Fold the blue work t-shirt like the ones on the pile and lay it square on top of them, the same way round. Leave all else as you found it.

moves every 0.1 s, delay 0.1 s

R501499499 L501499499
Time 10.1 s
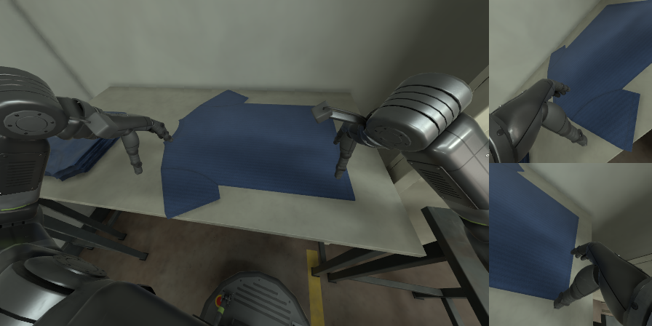C550 R555582319500600501535499594096t515488623i521606624m504606625r487607622l472604602e603576262 L436574323501600500466500406096t515512623i521394624m504394625r487393622l472396602e374578275 E520542

E510499
E534495
E568490
E600485
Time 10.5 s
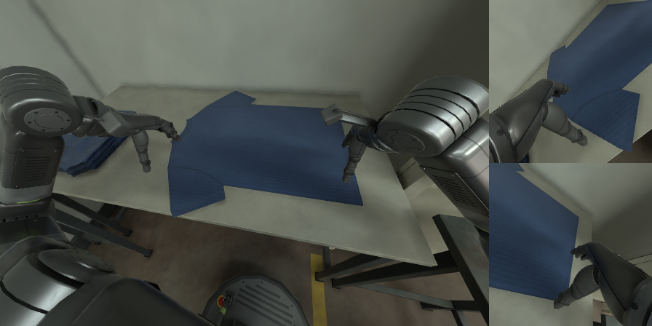C550 R562582315500600501542499591096t515488623i521606624m504606625r487607622l472604602e605577255 L443575327501600500460500408096t515512623i521394624m504394625r487393622l472396602e378578284 E525541

E620482
E624482
E610484
E580488
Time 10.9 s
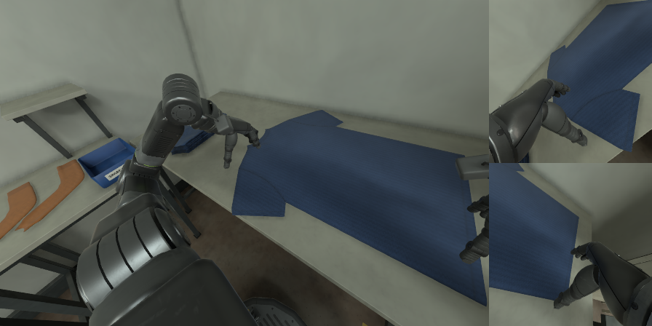C542 R594585274500600501579499561096t515488623i521606624m504606625r487607622l472604602e605579201 L495577341501600500421500438096t515512623i521394624m504394625r487393622l472396602e417580333 E553537

hold
hold
R499499499
hold
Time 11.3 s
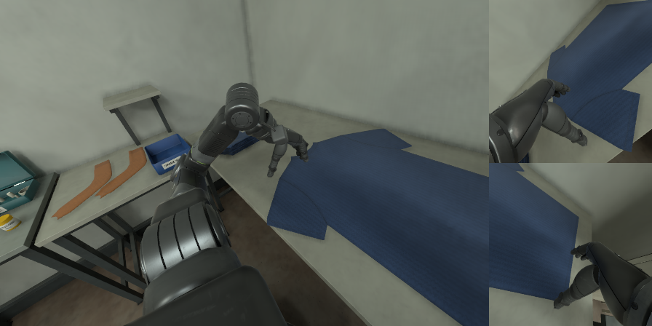C539 R602586253500600501590499543096t515488623i521606624m504606625r487607622l472604602e596580179 L519579339501600500410500456096t515512623i521394624m504394625r487393622l472396602e441582348 E565535

hold
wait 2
L487496512500493500500e491503495
L475493526500487500500e482504491
L468491535500483500500e476502488
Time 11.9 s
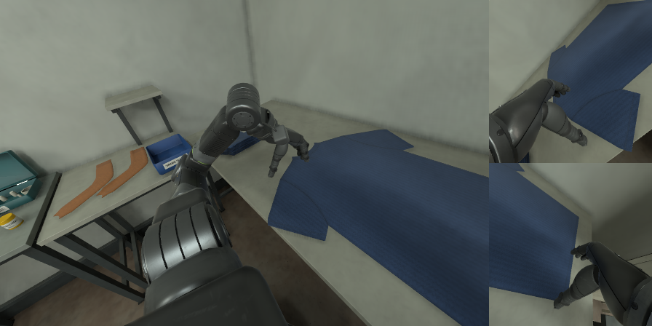C539 R602586252500600501591499542096t515488623i521606624m504606625r487607622l472604602e596580178 L518578340501600500411500454096t515512623i521394624m504394625r487393622l472396602e441582347 E565535

L469491535500482500500e477498489
L470491534501482500500e476494489
L470493534501482501500e478493490
L469492535500483501500e478491490
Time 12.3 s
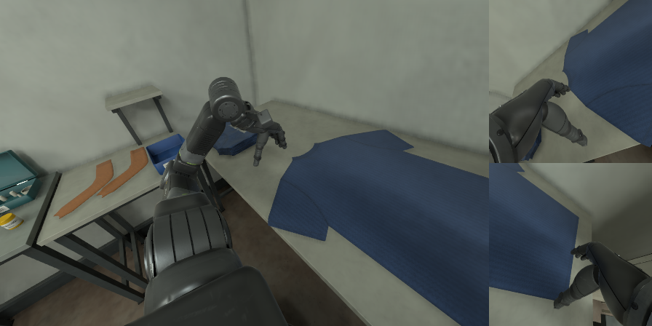C539 R602586252500600501591499542096t515488623i521606624m504606625r487607622l472604602e596580178 L506575354501600500424501435096t515512623i521394624m504394625r487393622l472396602e432582343 E565535

L469491535500483501500e481490491
L468490535501483500500e483492491
L468490534501482500500e487492493
L468492534501482500500e492495495
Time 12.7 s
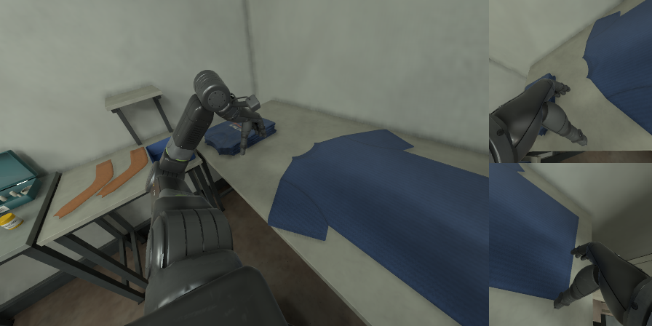C539 R602586252500600501591499542096t515488623i521606624m504606625r487607622l472604602e596580178 L492572370501600500444501417096t515512623i521394624m504394625r487393622l472396602e423578338 E565535

L469492533500483501500e492493496
L469492534500483501500e491492496
L468491535501482501500e495491499
L469492534501482500500e499494501
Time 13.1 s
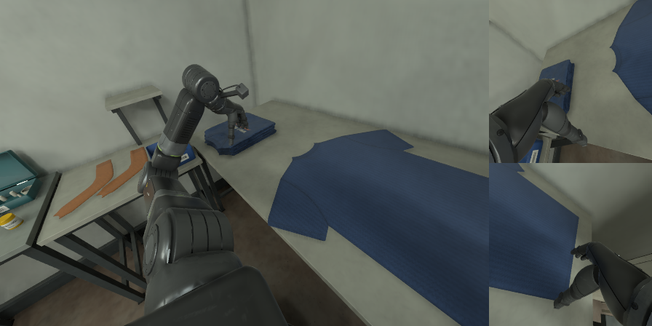C539 R602586252500600501591499542096t515488623i521606624m504606625r487607622l472604602e596580178 L482570382501600500462500407096t515512623i521394624m504394625r487393622l472396602e421576337 E565535

L470492534501483500500e500494502
L470492535501483500500
L470491536501483501500
L470491535501483501500
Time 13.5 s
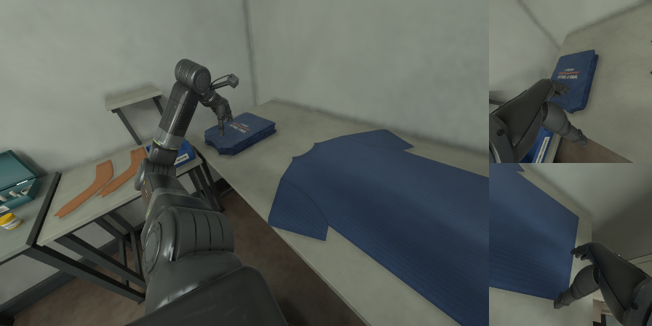C539 R602586252500600501591499542096t515488623i521606624m504606625r487607622l472604602e596580178 L469567396501600500485500401096t515512623i521394624m504394625r487393622l472396602e421573338 E565535

L470492534501482500500
L470491534501482500500
L473491532501483500500
L483493521500489501500
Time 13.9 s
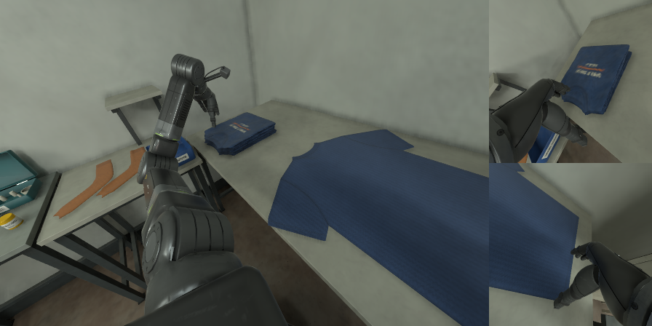C539 R602586252500600501591499542096t515488623i521606624m504606625r487607622l472604602e596580178 L456564412501600500512500401096t515512623i521394624m504394625r487393622l472396602e425568342 E565535

L493496508
hold
hold
hold
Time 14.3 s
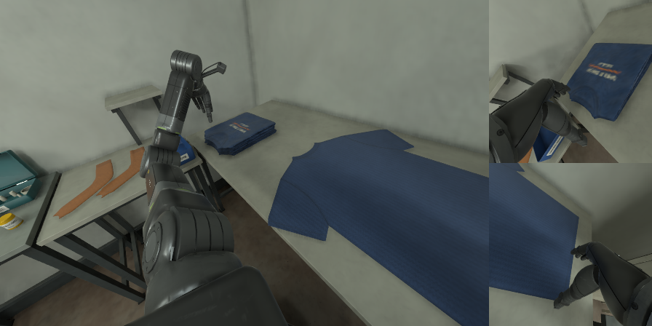C539 R602586252500600501591499542096t515488623i521606624m504606625r487607622l472604602e596580178 L453563416500600500519500402096t515512623i521394624m504394625r487393622l472396602e425566343 E565535

hold
hold
L500497498
hold
hold
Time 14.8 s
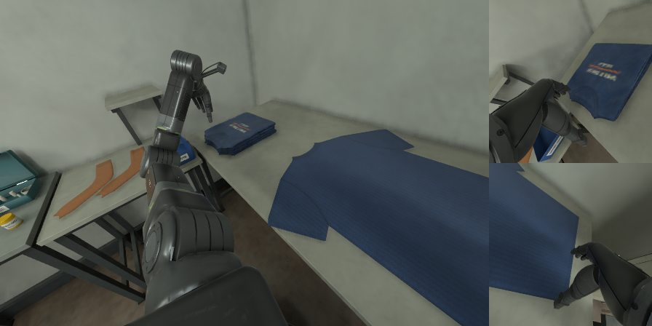C539 R602586252500600501591499542096t515488623i521606624m504606625r487607622l472604602e596580178 L453562416500600500519500402096t515512623i521394624m504394625r487393622l472396602e425567343 E565535

hold
B499501500
B495506500
B487517500
B477529500
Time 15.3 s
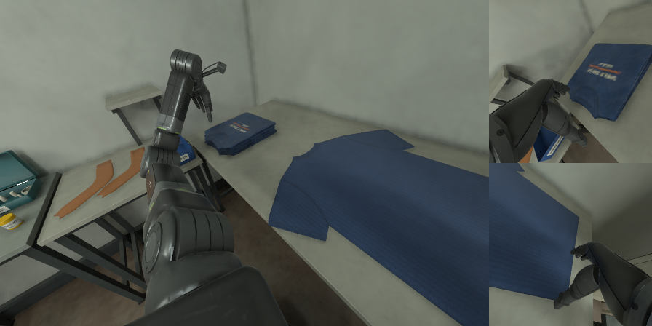C538 R602586252500600501591500542096t515488623i521606624m504606625r487607622l472604602e596580178 L453562416500600500519500402096t515512623i521394624m504394625r487393622l472396602e425566343 E565535

L494501501500500499500 B470539500
B466544500
B464546500
B466543499
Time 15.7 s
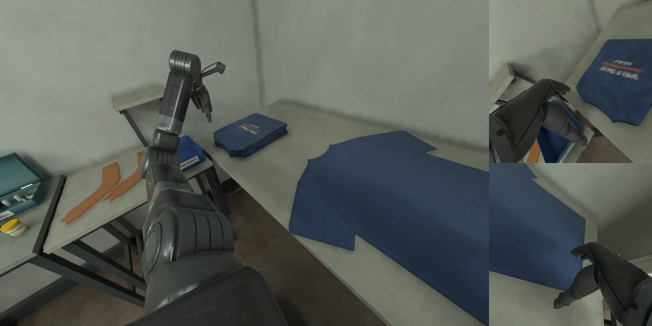C539 R602586252501600501591499542096t515488623i521606624m504606625r487607622l472604602e594580180 L452562416501600500519500402096t515512623i521394624m504394625r487393622l472396602e423567344 E565535

B470538499
B477529500
B486517500
hold
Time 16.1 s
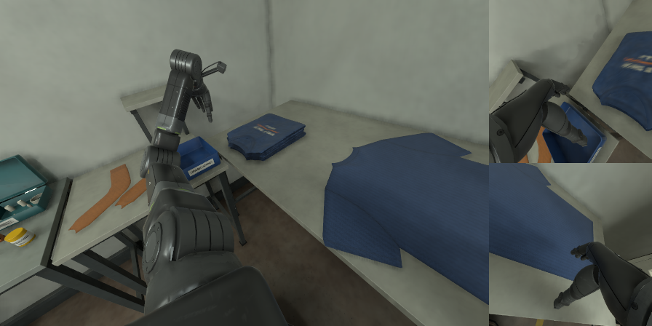C539 R603586252501600501591499542096t515488623i521606624m504606625r487607622l472604602e597581177 L453563415501600500519500402096t515512623i521394624m504394625r487393622l472396602e426567343 E565535

hold
hold
hold
hold
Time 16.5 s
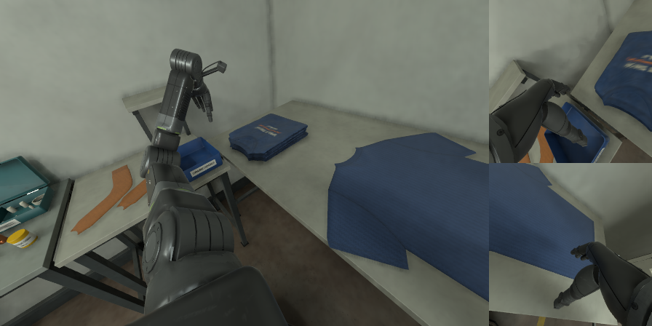C538 R602586252500600501591500542096t515488623i521606624m504606625r487607622l472604602e596580178 L453561416500600501519501402096t515512623i521394624m504394625r487393622l472396602e425566343 E565535

hold
hold
L501498498
hold
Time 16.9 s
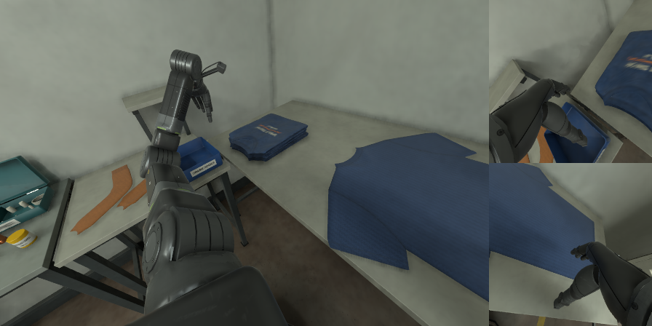C539 R602586252501600501591499542096t515488623i521606624m504606625r487607622l472604602e597580178 L453562416500600500519500402096t515512623i521394624m504394625r487393622l472396602e426567343 E565535

hold
hold
E495500
E477501
E447503
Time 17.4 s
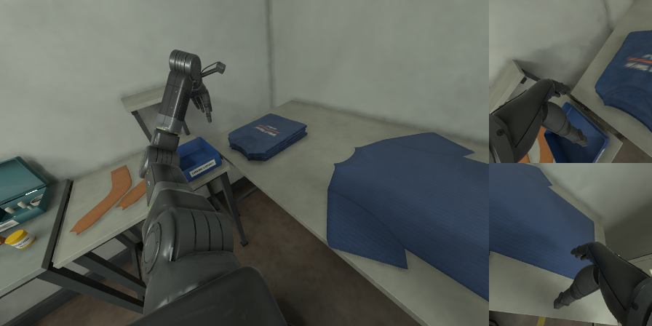C539 R602586253500600501590499543096t515488623i521606624m504606625r487607622l472604602e597580179 L451562415500600501520500402096t515512623i521394624m504394625r487393622l472396602e424567342 E564535

E412505
E383506
E363507
E357507
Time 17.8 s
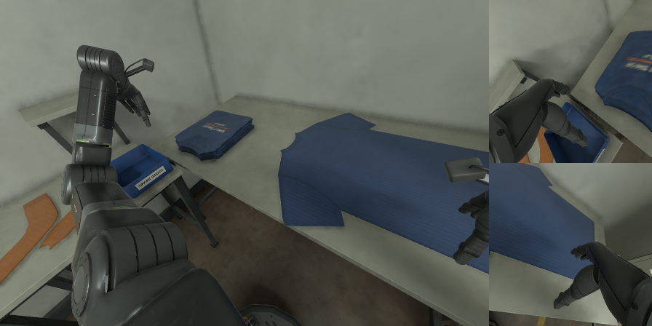C543 R586585289500600501568499573096t515488623i521606624m504606625r487607622l472604602e608579218 L386561386500600501554500416096t515512623i521394624m504394625r487393622l472396602e388565308 E543536

E365507
E386506
E418504
hold
